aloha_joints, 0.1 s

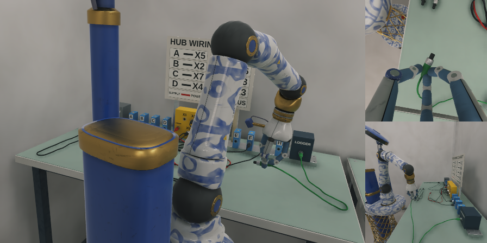R joints 4 9 -9 109 10 67 -14, 432 -43 141, -5 14 -99, 100 -3 -5, 8, tips 0 -16 147, 7 8 145, -6 6 144. Torso joints 472. Base. Camera -463 -277 545, 81 50 -31, 54 -84 6
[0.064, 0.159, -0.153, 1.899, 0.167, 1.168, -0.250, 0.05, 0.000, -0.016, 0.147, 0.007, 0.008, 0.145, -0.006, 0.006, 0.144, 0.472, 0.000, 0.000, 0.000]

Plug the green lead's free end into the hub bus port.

[-0.039, 0.175, -0.122, 1.822, 0.175, 1.133, 0.133, 0.00, 0.000, 0.002, 0.138, -0.008, -0.005, 0.134, 0.006, -0.004, 0.135, 0.472, 0.000, 0.000, 0.000]
